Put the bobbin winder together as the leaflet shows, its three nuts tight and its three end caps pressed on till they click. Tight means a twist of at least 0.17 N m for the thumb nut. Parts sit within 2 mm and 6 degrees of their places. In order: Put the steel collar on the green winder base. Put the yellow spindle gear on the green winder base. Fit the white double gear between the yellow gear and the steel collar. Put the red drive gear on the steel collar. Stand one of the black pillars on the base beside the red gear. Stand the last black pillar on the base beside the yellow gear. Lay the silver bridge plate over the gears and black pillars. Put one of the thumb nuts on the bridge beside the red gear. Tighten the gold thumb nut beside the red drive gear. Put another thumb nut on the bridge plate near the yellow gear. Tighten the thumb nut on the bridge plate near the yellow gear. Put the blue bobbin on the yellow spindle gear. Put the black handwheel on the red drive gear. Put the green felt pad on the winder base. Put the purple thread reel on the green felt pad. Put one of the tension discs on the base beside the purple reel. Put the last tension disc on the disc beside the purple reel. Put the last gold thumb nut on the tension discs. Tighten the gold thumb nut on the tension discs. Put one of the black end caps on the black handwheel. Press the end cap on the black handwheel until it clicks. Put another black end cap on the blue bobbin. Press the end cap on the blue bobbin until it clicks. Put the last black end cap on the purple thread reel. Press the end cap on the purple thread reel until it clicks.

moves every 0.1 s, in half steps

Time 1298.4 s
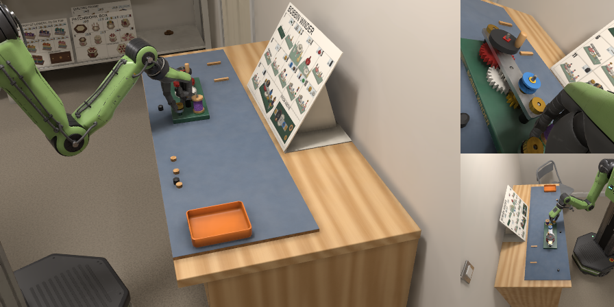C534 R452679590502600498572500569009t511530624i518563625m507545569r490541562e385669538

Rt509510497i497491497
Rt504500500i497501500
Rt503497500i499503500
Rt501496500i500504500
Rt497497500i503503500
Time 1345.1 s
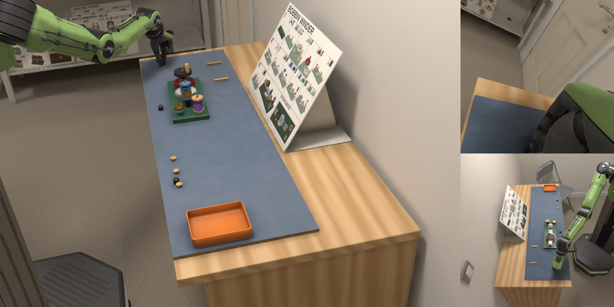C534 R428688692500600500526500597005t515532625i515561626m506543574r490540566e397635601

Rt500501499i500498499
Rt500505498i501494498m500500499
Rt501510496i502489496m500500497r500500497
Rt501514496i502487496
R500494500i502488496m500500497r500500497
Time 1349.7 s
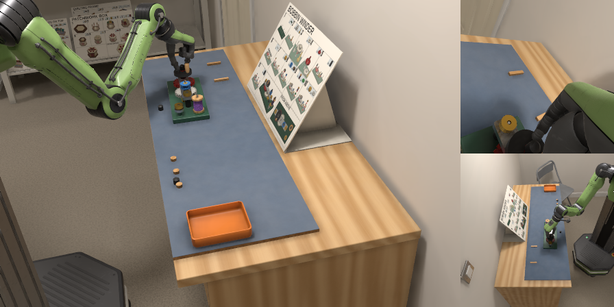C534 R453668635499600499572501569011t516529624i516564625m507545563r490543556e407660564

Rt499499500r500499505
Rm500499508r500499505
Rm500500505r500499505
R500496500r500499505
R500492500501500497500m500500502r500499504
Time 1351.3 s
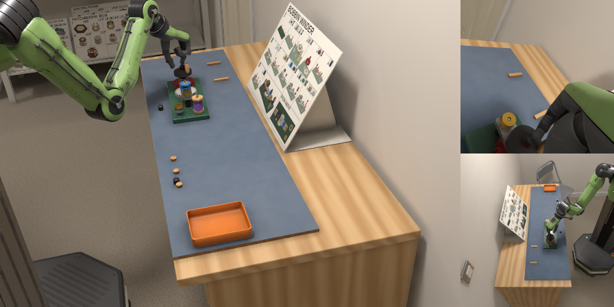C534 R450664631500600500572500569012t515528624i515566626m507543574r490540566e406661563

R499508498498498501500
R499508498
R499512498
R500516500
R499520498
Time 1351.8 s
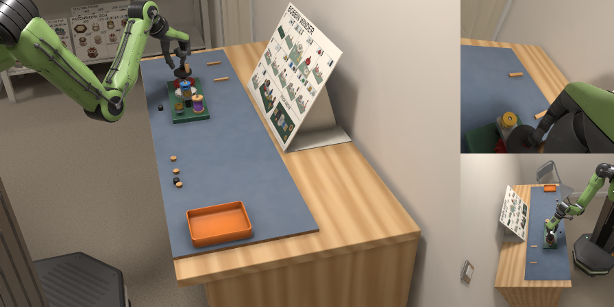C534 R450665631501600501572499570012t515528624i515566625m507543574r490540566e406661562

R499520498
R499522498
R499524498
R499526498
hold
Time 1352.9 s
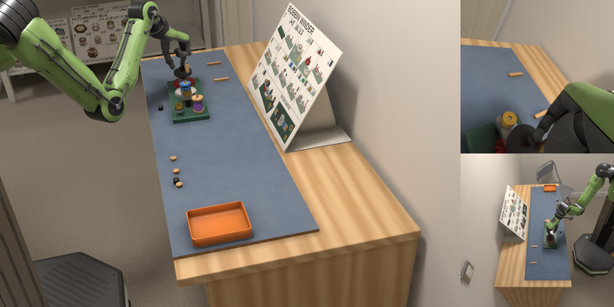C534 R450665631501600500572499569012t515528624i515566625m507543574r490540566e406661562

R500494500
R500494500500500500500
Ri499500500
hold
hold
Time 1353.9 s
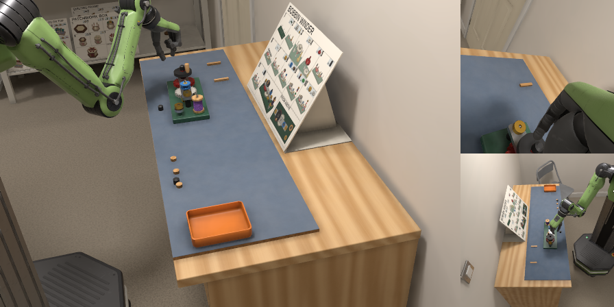C534 R441657633500600500564500577012t515528624i515566625m507544575r490540566e404660568

R444500513498478501500
R450506510498478501500
R450506510500478500500
R450504512500480500500
R454504510501480502500
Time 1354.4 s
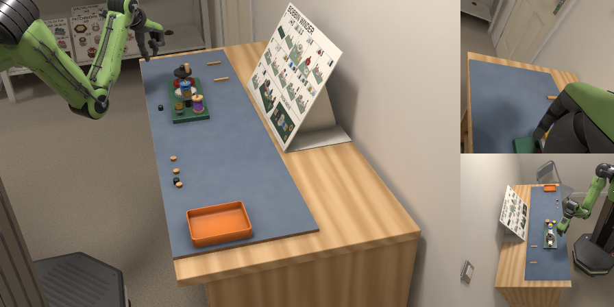C534 R428658636500600500547500588012t515528624i515566625m507544575r490540566e394662571

R470504507500488500500
hold
R498500501
hold
R498500501500500500500
hold
B500500496
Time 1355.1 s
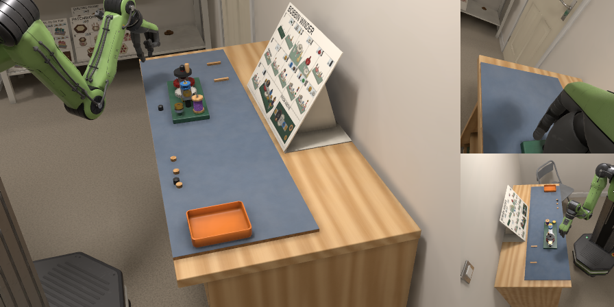C534 R425659636500600500544500590012t515528624i515566625m507544575r490540566e390663572

B500500482
R502500499 B500500462
B500500447
R501498497 B500500441
B500500444
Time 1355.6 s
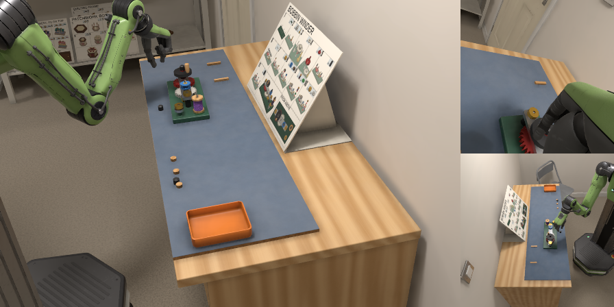C534 R438659622500600500556500583012t515528624i515566625m507544575r490540566e394663563

B500500456
B500500475
hold
R499500503
hold
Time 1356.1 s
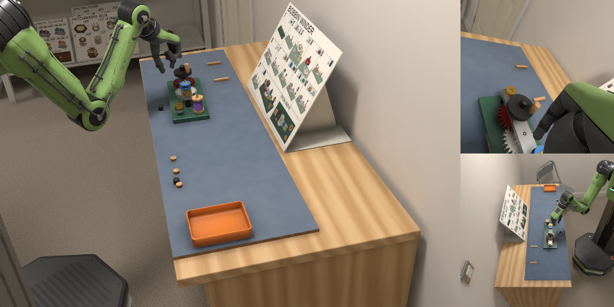C534 R444658612500600500563500578012t515528624i515566625m507544575r490540566e396663557

hold
hold
R494512496t500496500i500503500
R489526494500498500500
R482542489
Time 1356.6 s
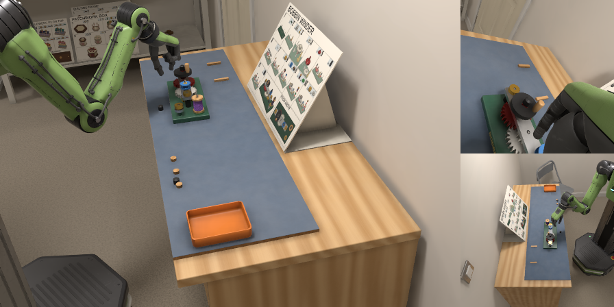C534 R443661612500600500562500578016t515525624i515568625m507544575r490540566e393664556

R478552486500498500500
R475564483500498500500
R475566483
R478560486500498500500
R484548490
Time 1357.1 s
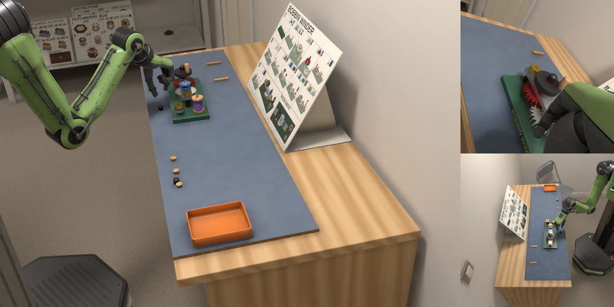C534 R437677608500600500561500579017t515524624i515569625m507544575r490540566e382670546

R491534495
R497526497
hold
hold
R500500500
hold
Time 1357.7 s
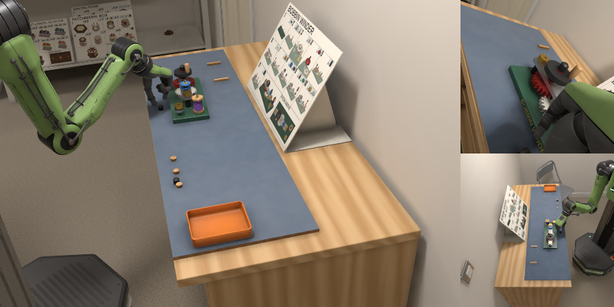C534 R436682607500600500561500580017t515524624i515569625m507544575r490540566e378671543

R500502500
R500508500
R502516499502502499500
R502520499
R500520500
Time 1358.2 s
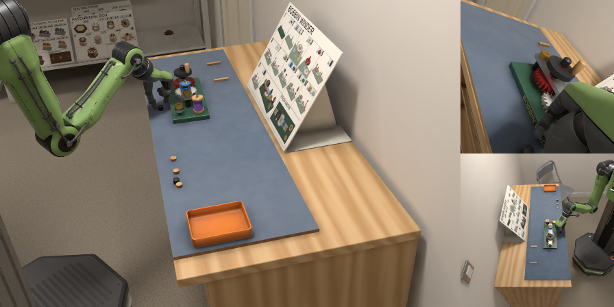C534 R436686607500600501561499579017t515524624i515569625m507544575r490540566e377672541

R500518500
R500514500
hold
hold
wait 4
R501500497
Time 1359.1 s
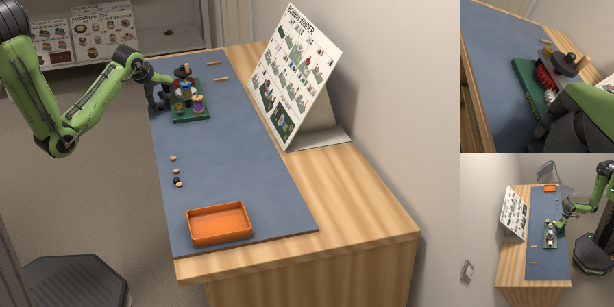C534 R436688607500600500561499579017t515524624i515569625m507544575r490540566e376672540

hold
R500500500500500500500
hold
Rt500504500i500496500
Rt500505500i500495500
Rt500505500i500495500
Rt500504500i500495500
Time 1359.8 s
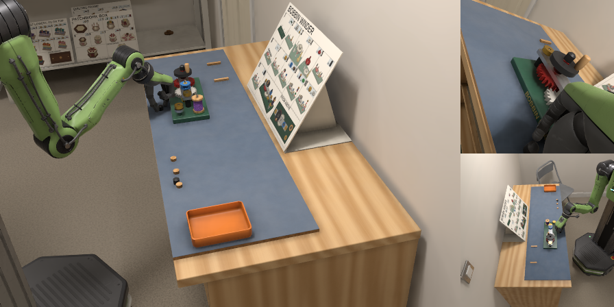C534 R436688606500600500562499579010t515529624i515564625m507544575r490540566e376672540

Rt500504500i501495500
Ri501495500
Rt500504500i501495500
Rt500501500i500498500
Rt500505498i500495498m500500499r500500499
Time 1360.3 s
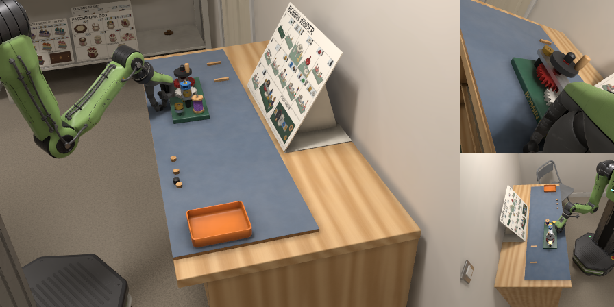C534 R436688607500600500562499579005t515532625i516560626m506544575r490540566e376672540

Rt500509497i501490496m500500497r500500497
R500498500t501511497i502489496
R500490500t501512497m500500497r500500497
R500478500m500500497r500500497
R502466499i501489496m500500497
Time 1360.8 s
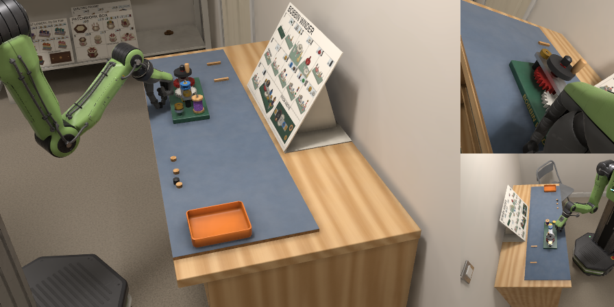C534 R436685606500600501561499579003t515533624i516559625m507544570r490540561e377672541

R505456502m500500497r500501497
R520438504498502501500m500500497
R536426507498508501500t501512496m500500497r500501497
R553424511500514500500m500500497
R563432513500516500500
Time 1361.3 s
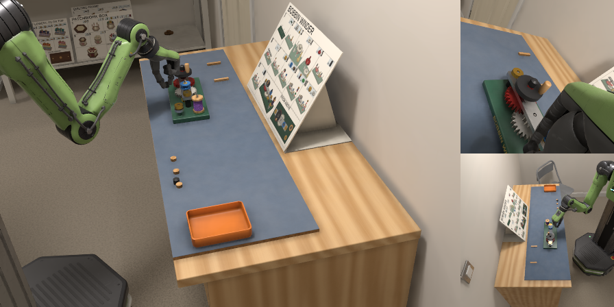C534 R445668608500600500567500574003t515533624i516559625m507544565r490542557e390668548

R566440514500516500500m500500497r500501498
R561452513500514500500
R546482509500512500500
R529508504
R513520500
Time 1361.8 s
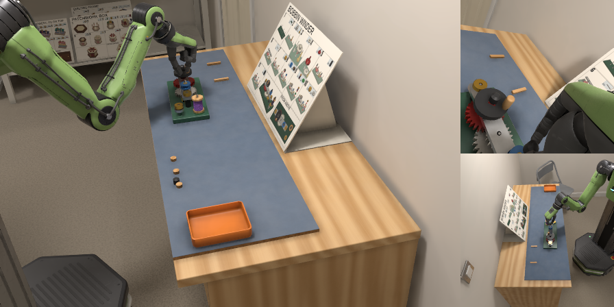C534 R457662611500600500574500567003t515533624i516559625m507544563r490543556e403661553

R504520500
R500512500502500499500
hold
hold
R500502500500500500500
R499504498
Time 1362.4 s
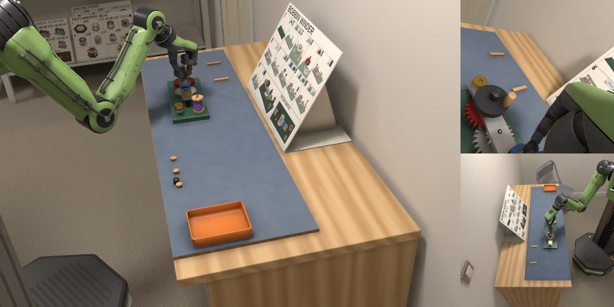C534 R457664611501600500574499567003t515533624i516559625m507544563r490543556e402662552

R501506497
R501508497
R500510500502500499500
R500512500
R500512500
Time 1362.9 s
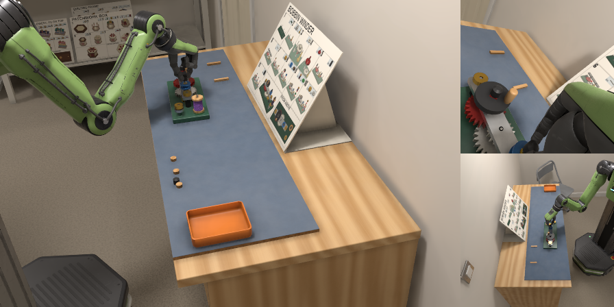C534 R457666611501600501574499567003t515533624i516559625m507544563r490543556e401663551

R500512500
R500508500
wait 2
Rt501507498i501493498m500501500
Rt500501500i500499500m500501500
Rt500499500i500501500m500499500
Rt500498500i500502500m500499500
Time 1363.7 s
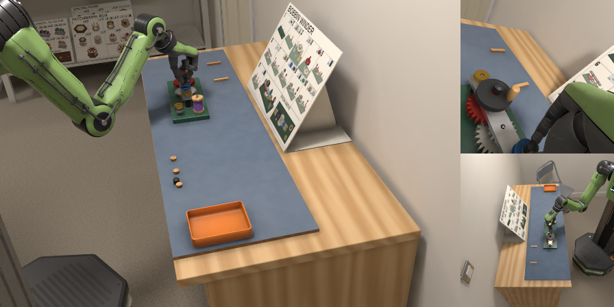C534 R457668611501600501574499567006t515532624i516560625m507544563r490543556e400664550

R500500500t500497500i500503500
Rt500497500
Rt500498500i499503500m500500502r500499502
Ri499503500m500498504r500499505
Rm499500507r500498507
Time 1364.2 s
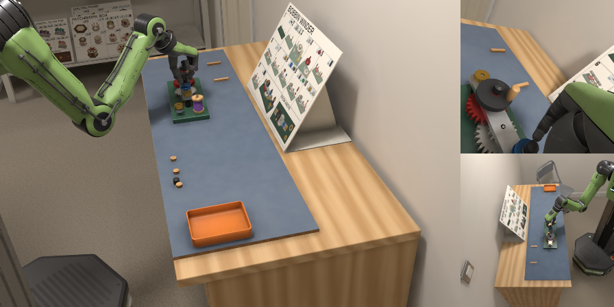C534 R457668611501600501574499567010t515529624i515565626m507542566r490541559e400664550

Rt500499500m499500505r500498506
Rm500500503r500499505
Rm500500502
R500498500m500500502
R499494503499500503500m500500502r500500501
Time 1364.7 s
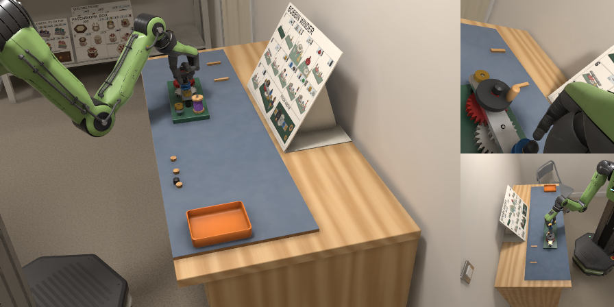C534 R457668611501600501574499567011t515528624i515566626m506542571r490540565e400664550

R497490503m500500502
R499486503m500500502
R497484497m500501502
R490484492
R484488485
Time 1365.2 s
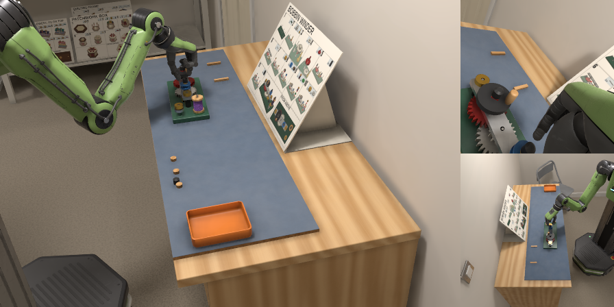C534 R455664610500600500574500567012t515528624i515566626m507543574r490540566e401663551

R484496485
R488500488
R493502494
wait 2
R500502500
R500504500
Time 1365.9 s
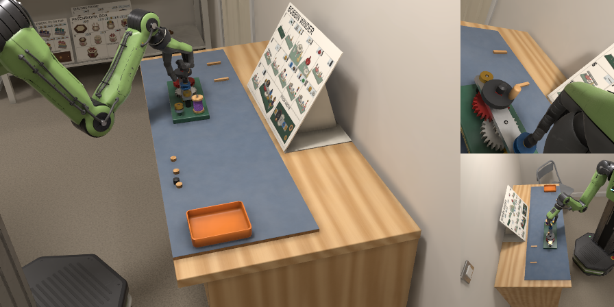C534 R453664608500600500574500567012t515528624i515566626m507543574r490540566e400664550

R499508498498500501500
R499512498
R500516500
R500518500
R499520498
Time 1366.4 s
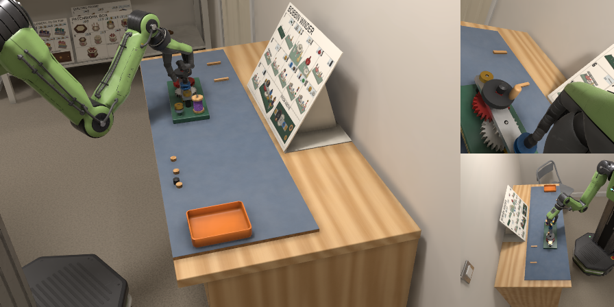C534 R453665608501600501574499567011t515528624i515565625m507543574r490540566e400664549

R499522498i500501500
R499524498
R499526498
hold
R497524497i500502501
R497518497
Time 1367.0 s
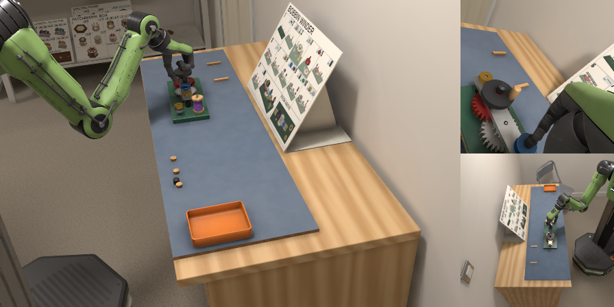C534 R453665608502600502574498567011t515528624i515565624m507543574r490540566e399664549

R498510496i500502502
R499504498
R500500500
R500496500
R500494500
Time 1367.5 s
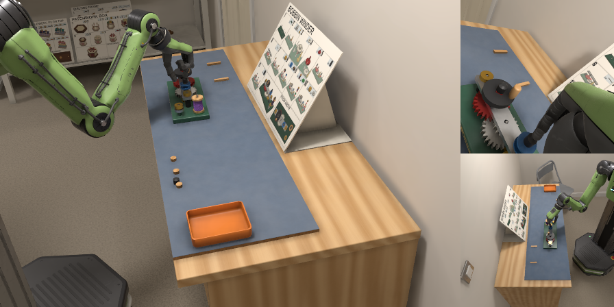C534 R453664608500600500574500567012t515528624i515566626m507543574r490540566e400664550

R500494500
Ri500499499
hold
hold
R500488500
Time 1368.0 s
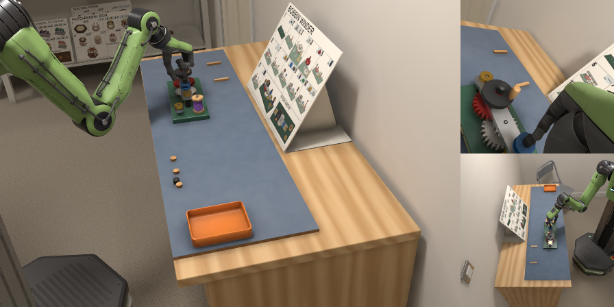C534 R453663608499600499574501567011t515528624i515565625m507543574r490540566e401664550

R497474495502502499500
R495470480502506499500
R490474465500510500500
R490488459500510500500
R490502465500510500500
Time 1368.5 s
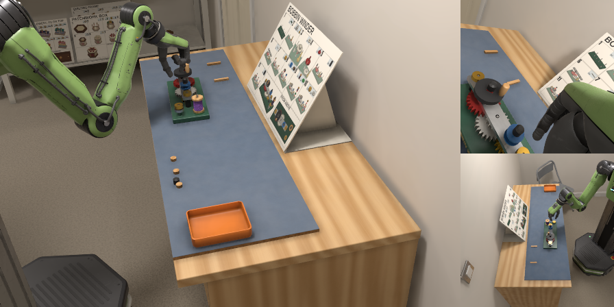C534 R451658601500600500578499562012t515528624i515566625m507543574r490540566e403663548

R495508480
hold
R500500500
hold
B500500499
B500500493
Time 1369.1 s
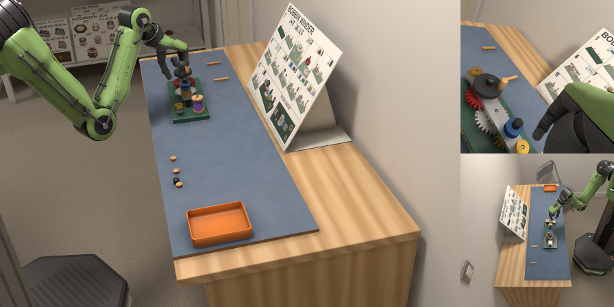C534 R451658599500600500580500561012t515528624i515566625m507543574r490540566e402664546

B500500482
B500500469
R501500497 B500500456
B500500445
R501500497 B500500436
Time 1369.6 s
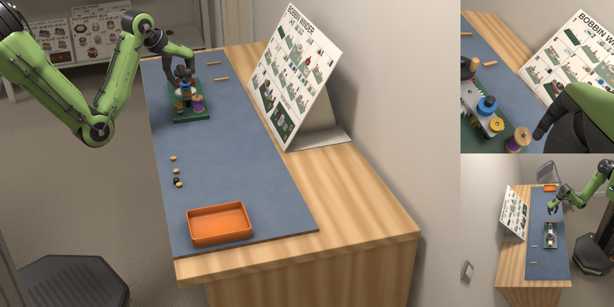C534 R457658583500600500586500550012t515528624i515566625m507543574r490540566e402664536

R499500498500500500500 B500500430
R499500498 B500500425
B500500422
B500500421
B500500422
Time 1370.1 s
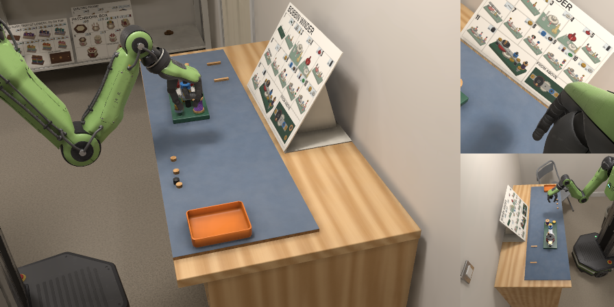C534 R464658546500600500597500525012t515528624i515566625m507543574r490540566e398664516

B500500426
B500500433
B500500441
B500500451
B500500462
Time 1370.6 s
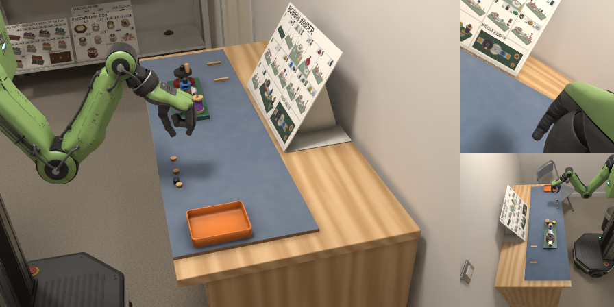C534 R461658514500600500600500501012t515528624i515566625m507543574r490540566e390664500

R501500502 B500500474
B500500487
R501500502
hold
hold
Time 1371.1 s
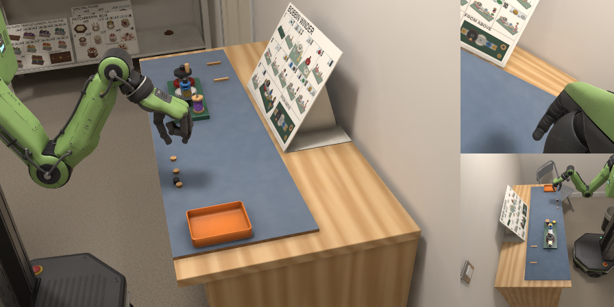C534 R460658508500600500600500497012t515528624i515566625m507543574r490540566e388664498

hold
R496518502t500498500i499502500
R493538503500498500500t500496500i499504500
R487562506500496500500t500497500i500503500
R485576507500494500500
